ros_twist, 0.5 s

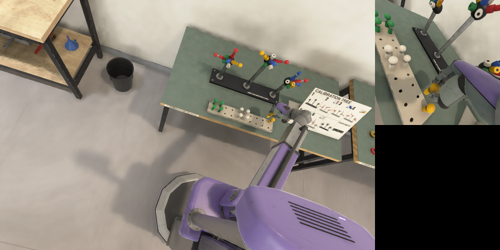R 704 -159 858, 0 0 -100, 83 56 0, 16, tips 15 31 122, 24 63 123, 7 62 123, -8 28 64, -17 31 56. Base. Camera -45 424 1960, 38 -7 -92, 31 -93 20

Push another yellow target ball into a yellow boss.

twist: {linear: {x: 0.056, y: -0.040, z: 0.149}, angular: {x: 0.21, y: -0.31, z: -0.09}}
gripper: {position: 0.001}
thumb: {thumb_x: 0.002, thumb_y: 0.005, thumb_z: -0.003}
index: {index_x: 0.000, index_y: -0.003, index_z: 0.000}
middle: {middle_x: -0.001, middle_y: -0.004, middle_z: -0.002}
ring: {ring_x: 0.000, ring_y: 0.000, ring_z: 0.000}
little: {little_x: 0.000, little_y: 0.000, little_z: 0.000}
cmd_vel: {linear: {x: 0.000, y: 0.000}, angular: {z: 0.000}}
